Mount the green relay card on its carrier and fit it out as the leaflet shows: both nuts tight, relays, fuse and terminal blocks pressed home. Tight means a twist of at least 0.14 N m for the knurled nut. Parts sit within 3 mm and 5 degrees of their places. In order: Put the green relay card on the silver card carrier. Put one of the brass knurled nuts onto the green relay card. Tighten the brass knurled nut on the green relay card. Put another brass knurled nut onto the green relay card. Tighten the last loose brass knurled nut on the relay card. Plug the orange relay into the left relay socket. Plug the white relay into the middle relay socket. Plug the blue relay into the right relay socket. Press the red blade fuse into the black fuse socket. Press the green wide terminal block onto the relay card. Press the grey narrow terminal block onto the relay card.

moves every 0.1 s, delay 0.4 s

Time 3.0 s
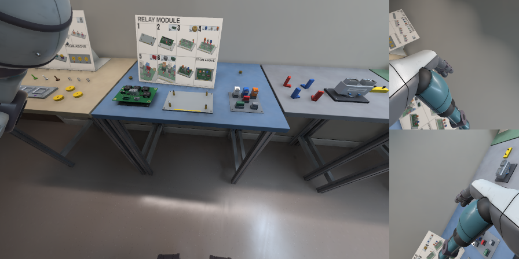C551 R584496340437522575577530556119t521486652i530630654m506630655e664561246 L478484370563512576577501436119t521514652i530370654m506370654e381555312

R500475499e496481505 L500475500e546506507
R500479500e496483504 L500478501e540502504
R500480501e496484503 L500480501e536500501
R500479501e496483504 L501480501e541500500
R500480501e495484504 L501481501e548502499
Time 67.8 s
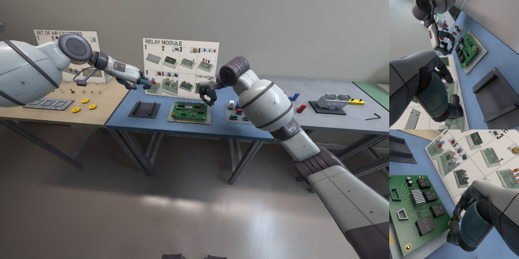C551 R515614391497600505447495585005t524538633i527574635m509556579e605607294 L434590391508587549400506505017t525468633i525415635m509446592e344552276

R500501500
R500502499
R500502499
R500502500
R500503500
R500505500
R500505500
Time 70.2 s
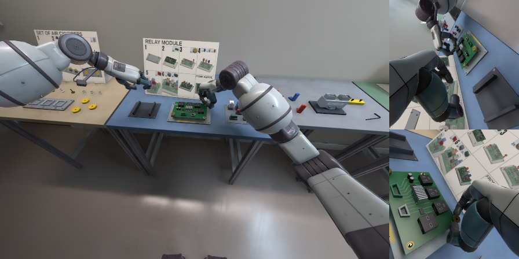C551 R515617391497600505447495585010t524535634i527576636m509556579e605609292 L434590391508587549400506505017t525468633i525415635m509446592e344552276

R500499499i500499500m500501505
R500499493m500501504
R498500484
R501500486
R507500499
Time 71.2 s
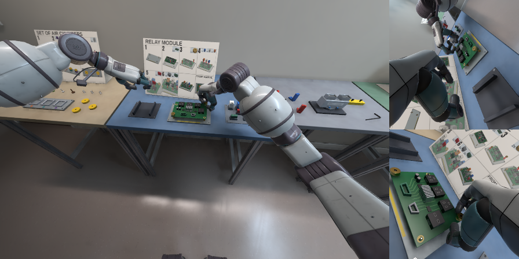C551 R517616388497600505447494584013t524536633i526585636m509555593e608609290 L434590391508587550400506505017t525468633i525415635m509446592e344552276

R479500505i500499500
R482500494e494500503
R479500495
R485500492t505503499i500501500
R501502482t504505498
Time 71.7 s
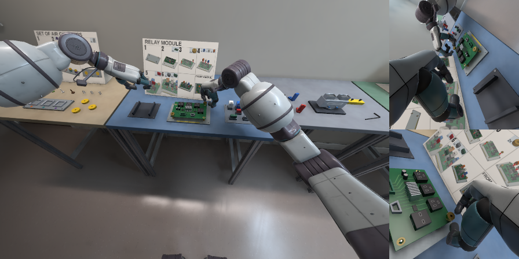C551 R516617394497600504447495585013t523534633i526580634m509555593e604608294 L434590391508587549400506505017t525468633i525415635m509446592e344552276

R517502483i500501500
R521500496t500501500
R519499505t499499500
R520500505
R513501508t499499500i500495499
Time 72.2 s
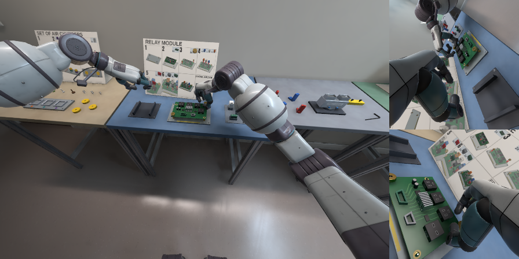C551 R514617387497600505447494585011t525536633i526581635m509555593e607609290 L434591391508587549400506505017t525468633i525415635m509446592e345552276

R496501519i500492498
R482499519i501494498
R479499505i500499499
R482500494i500501500
R479500495
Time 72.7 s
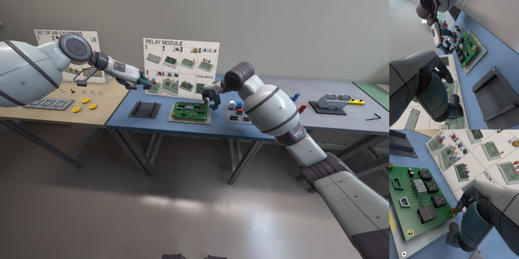C551 R520617390497600505447495585013t524535633i525583636m509555593e608608291 L434591391508587549400506505017t525468633i525415635m509446592e344552276

R485500492t504504499
R502501482
R517502482t501504498
R520500496t500500499
R518499506t499499500
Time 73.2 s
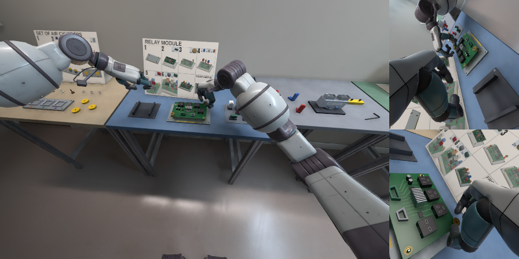C551 R511617392497600505447494585015t524532635i526581635m509555593e601609295 L434590391508586550400506506017t525468633i525415635m509446592e343552276

R520500505
R513500508
R496500519i501493498
R482500519i501494499
R479500505i500499500
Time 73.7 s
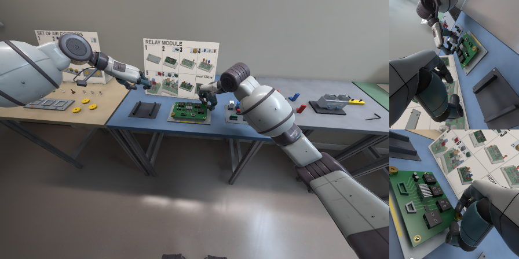C551 R519617389497600505447494585014t525535633i525587637m509555593e609609290 L434591391508587549400506505017t525468633i525415635m509446592e344552276

R482500494
R479500495e491501505
R485500492t504504498i500501500
R502500482
R517501482t501505498
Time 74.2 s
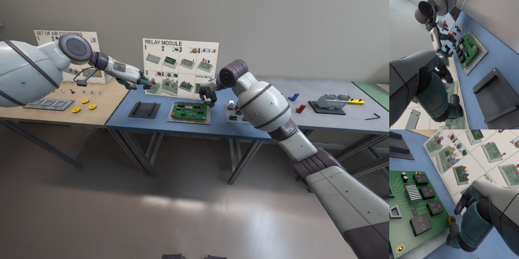C551 R515617393498600504447495585014t521533634i526580635m509555593e604608293 L434591391508587549400506505017t525468633i525415635m509446592e344552276

R520500495t500501500
R518499505t500499500
R521501505t499498501
R513501508i500495499
R496501519i500492498
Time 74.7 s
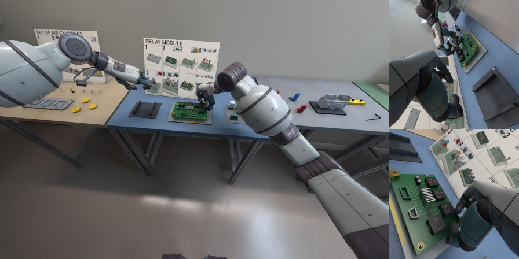C551 R515617387497600505447494585011t525537633i526582635m509555593e607609290 L434591391508587549400506506017t525468633i525415635m509446592e344552276

R482500519i500493498
R479499505i500499500
R482500494i500501500
R479500495t503503499
R485500492t504504498
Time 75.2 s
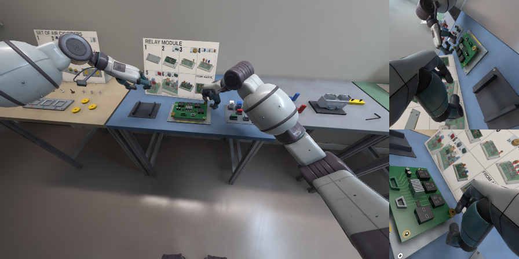C551 R516617394497600504447495585012t524535634i526580635m509555593e604608293 L434590391508587550400506505017t525468633i525415635m509446592e343552276

R502501482t503505497i500501500
R517502482t501504498
R520500495t500501500
R518499506t499499501
R521500506
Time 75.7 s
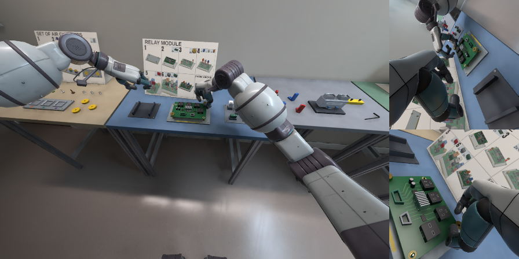C551 R511616391497600505447494585012t525534633i526581635m509555593e603609293 L434590391508587550400506505017t525468633i525415635m509446592e344552276

R513500508i500495499
R495500519
R481499519i501494499
R479500505i500499500
R482500494e494501503
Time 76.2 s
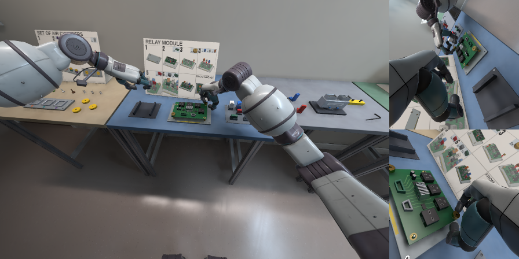C551 R520617389498600505447495585014t524535633i525585636m509555593e609609289 L434591391508587549400506505017t525468633i525415635m509446592e344552276

R479501495t503503499i500501500e491501505
R485500492i500501500
R502501482t503506497
R517501482
R521500495t500501500
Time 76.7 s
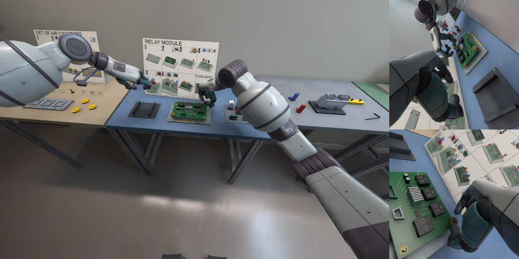C551 R512617392497600505447495585016t522531635i526580635m509555593e602608294 L434590391508587550400506505017t525468633i525415635m509446592e343552276

R518499505t499499501
R521500506
R513501508i500495498
R496501519i501493498
R482500519i501494498
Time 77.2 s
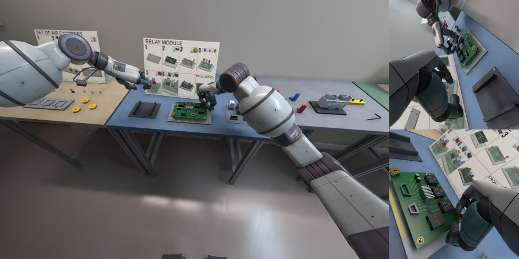C551 R517616388497600505447494585013t525536633i526586637m509555593e608609291 L434590391508586550400506505017t525468633i525415635m509446592e344552276

R479499505i500499500
R482500494
R479500495t503503499i500502501
R486500497t504504498
R504501496t503506497i500501500
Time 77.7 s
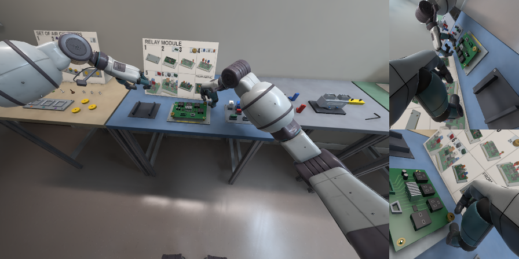C551 R516617394497600504447495585013t523534634i526580635m509555593e604607294 L434590391508587549400506505017t525468633i525415635m509446592e344552276

R516501495t501505497
R514500497t500504498
hold
Rt499500501
R499500500t499498501
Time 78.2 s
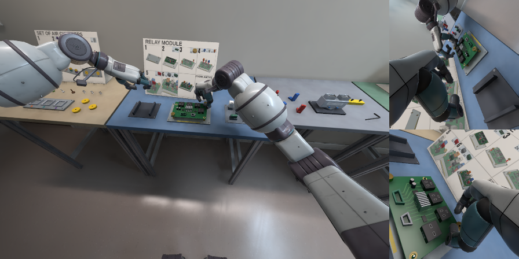C551 R513617391497600505447494585012t526535633i526581635m509555593e605609292 L434591391508587549400506505017t525468633i525415635m509446592e344552276

Rt499498501
hold
R500500494
R498500485
R500500487
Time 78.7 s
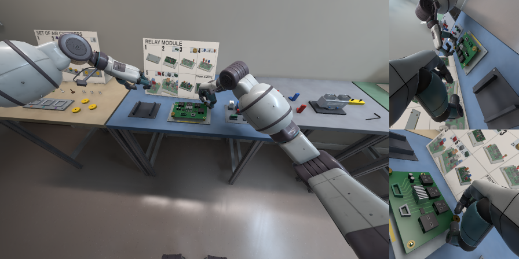C551 R515617390497600505447494585011t525536633i526581635m509555593e606609292 L434590391508587549400506505017t525468633i525415635m509446592e344552276

R506500500
R514500507i500497499
R522500505
R515501508i500495499
R496502519i501492498
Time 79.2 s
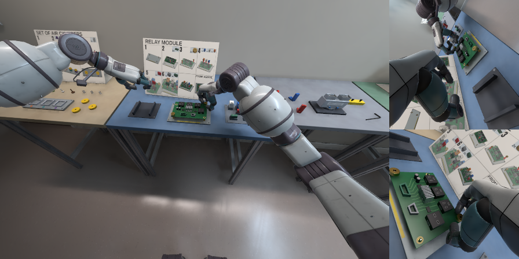C551 R515616387497600505447494585013t524535633i526584636m509555593e607610290 L434590391508587550400506505017t525468633i525415635m509446592e344552276

R481501519i501493498
R479500505i500499499
R482500495500500500500i500501500e494500503
R479500495i500502501
R486499493t504504499i500502501
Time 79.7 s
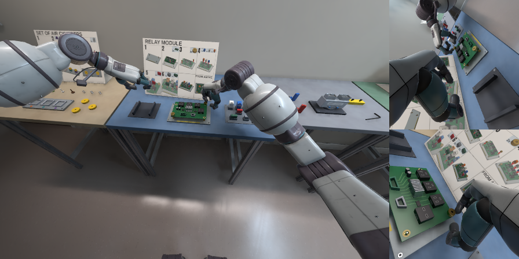C551 R516617394497600504447495585011t524535633i526579635m509555593e604608293 L434590391508587550400506505017t525468633i525415635m509446592e343552276

R503501482t502505498
R518502482
R520500495t499500500
R518499505t499499500
R521500506
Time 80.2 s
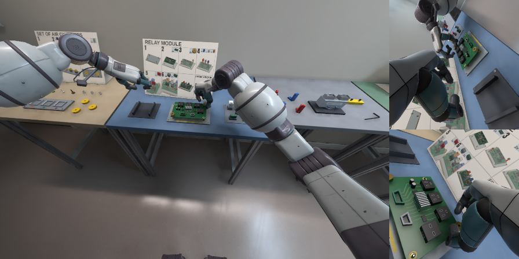C551 R512617389497600504447495585011t525536634i526581635m509555593e604609293 L434591391508587549400506505017t525468633i525415635m509446592e344552276

R513501509i500495498
R496501519i500492498
R482501519i500493498
R480500505i500498500
R482500494i500501500
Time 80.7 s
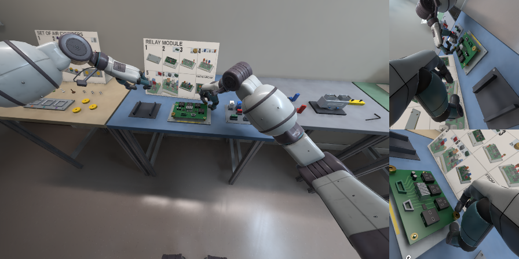C551 R520616389497600505447495585014t524536633i525587637m509555593e610608290 L434591391508587549400506505017t525468633i525415635m509446592e344552276

R478501495
R485500493t503504498
R503501482
R518501482
R521500495
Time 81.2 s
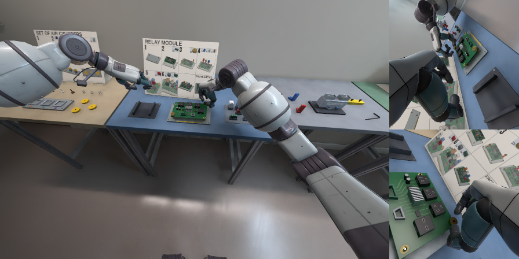C551 R513617392497600504447495585014t522532635i526580635m509555593e602608294 L434591391508587549400506505017t525468633i525415635m509446592e344552276

R518499505t500499500
R521500506
R513501509i500495499
R496502519t499500501i500493499
R482502518i500494499
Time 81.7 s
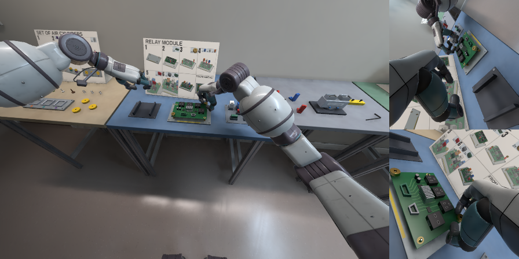C551 R517617388497600505447494584013t525536633i526585636m509555593e607609291 L434590391508586550400506505017t525468633i525415635m509446592e344552276

R479500505i500499500
R482500495i500501500
R479500495t503503499e491501505
R485500492t505504498
R502500482
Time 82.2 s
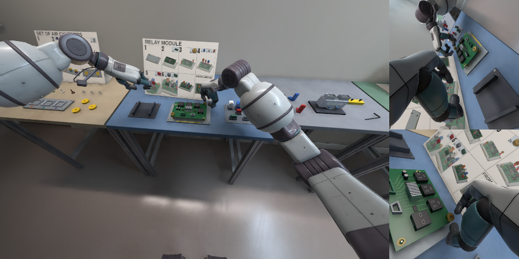C551 R516617394497600504447495585012t523534634i526579635m509555593e604608294 L434591391508587549400506505017t525468633i525415635m509446592e344552276

R517501482t502504498
R520500495t499500500
R518499505
R522500506
R516501510
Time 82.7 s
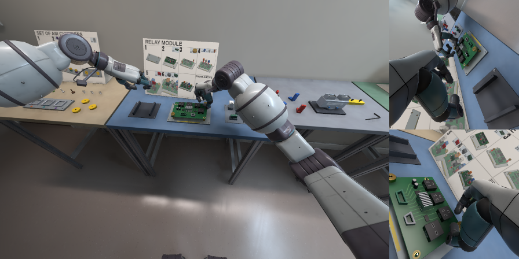C551 R514617387497600505447495585011t525536633i526581635m509555593e607609290 L434591391508587549400506505017t525468633i525415635m509446592e345552276

R498503520i500493498
R482503519
R479499505
R481499494i500501500
R479500495t503503500
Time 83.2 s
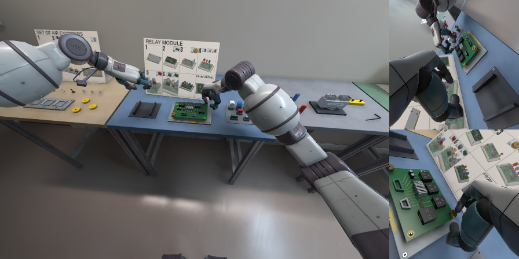C551 R520616390497600504447495585012t524536633i526583636m509555593e608608291 L434591391508587549400506505017t525468633i525415635m509446592e344552276

R486500493t504504499
R501501482t506505498
R515502482t503505497
R520500495t500501499
R519499505t499499500
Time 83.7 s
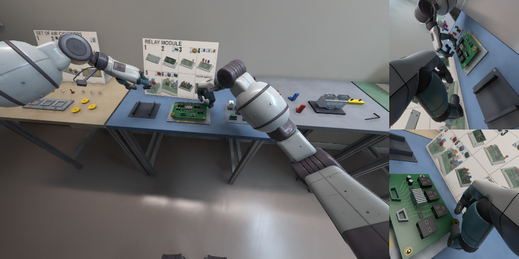C551 R510616392497600504447494585015t523532635i526581635m509555593e601609295 L434590391508586550400506506017t525468633i525415635m509446592e343552277

R522500506
R517500511t499499501
R503501524i499495499
R489502522i499493499
R482501505i500498500
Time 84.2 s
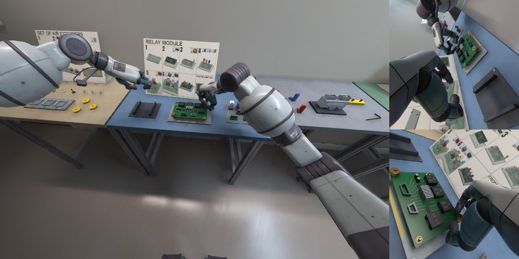C551 R517616388497600504446494584014t525535633i527586636m509555593e609609290 L435590391508586550400506505017t525468633i525415635m509446592e345552276

R481499494
R478499494i500501500e491501505
R486499497
R504500496t504506497
R517501496500497500500
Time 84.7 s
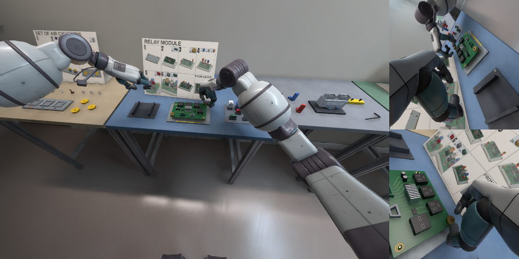C551 R515617393497600504447495585014t522533634i526580635m509555593e603608293 L434591391508587549400506505017t525468633i525415635m509446592e344552276

R514501497500492500500t501504498
R506500499500487500500t500503498
R501499500500485500500t499500500
R499500501500485500500t499498501
R499500501500485500500
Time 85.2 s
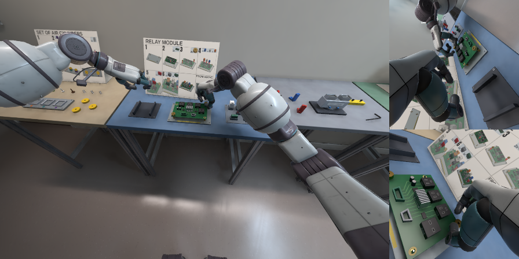C551 R515617390497600505445495583011t526536633i526581635m509555593e606608292 L434591391508587549400506505017t525468633i525415635m509446592e344552276

R500500500499488500500t499498501
hold
hold
hold
Rt500502500i500498500
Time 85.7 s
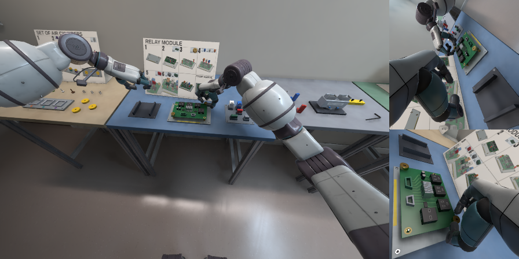C551 R515617390496600504425495566011t525536633i526581635m509555593e608605294 L434590391508587549400506505017t525468633i525415635m509446592e344552276

Rt500505500i501495500
hold
Ri501495500
Rt500497500i500495500
Rt500499499i500498499
Rt501506496i501493496m500500497
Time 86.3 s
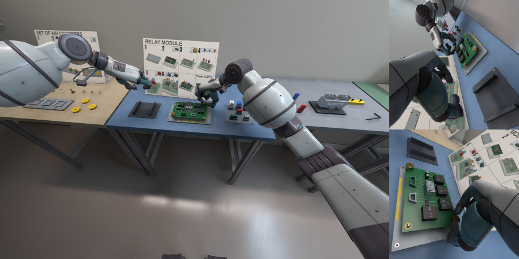C551 R515617390496600503423495564006t524539634i527576635m509555593e607605294 L434590391508587549400506505017t525468633i525415635m509446592e344552276

Rt501513494i502488493m500499496
R501500500500501500500t501510496i502491495
R501500500501507500500t501510497i502489496m500500496
R502500500501514500500t501511496i502488495m500500496
R502500500500518500500t501512495i502487494m500500496
R503501500500518500500t503514494i503485492m500500496
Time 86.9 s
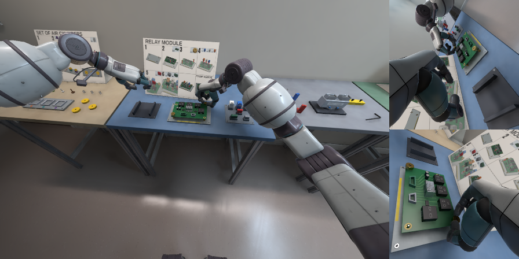C551 R515617390496600503424495564004t524539632i527574635m509554589e607605294 L434590391508587549400506505017t525468633i525415635m509446592e344552276

R503501500500518500500m500500496
R504501500500519500500t505515494i503484492m500500496
R504501500500519500500m500500496
R504501499500519500500
R503502499500519500500m500501498
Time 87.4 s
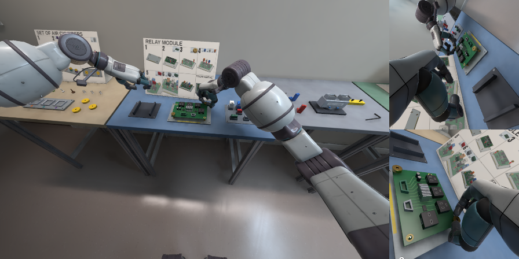C551 R515616390497600505441494581003t522540632i528574635m509554584e607608292 L434590391508587549400506505017t525468633i525415635m509446592e344552276

R503502499499519500500
R504502499499519500500e491504502
R504502500499518499500
R505502500500512499500
Rt507513494i499484491m500501500
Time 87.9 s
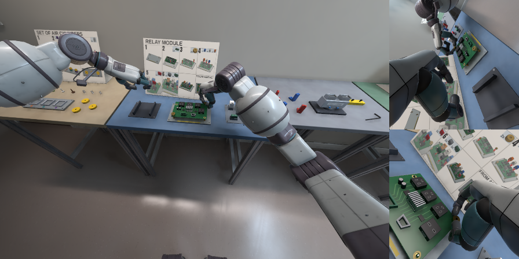C551 R515616390498600505473494596002t521542633i531574636m509555579e602612292 L434590391508587549400506505017t525468633i525415635m509446592e344552276

hold
hold
Rt504507497i499491495
Rt499500500i500499500m500499500
Rt500499500i500501500
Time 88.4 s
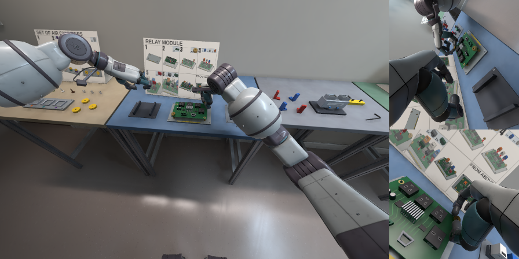C551 R515616390499600506488494599002t521542632i531574636m509556579e599612293 L434590391508587549400506505017t525468633i525415635m509446592e344552276

hold
Rt500498500i500502500
Rt500498500
Rt500495500i500504499m500500501
Rt501495500i498506499m500499507
Rt502496501i496506499m500498509
Rt502498501i495502500m500499509
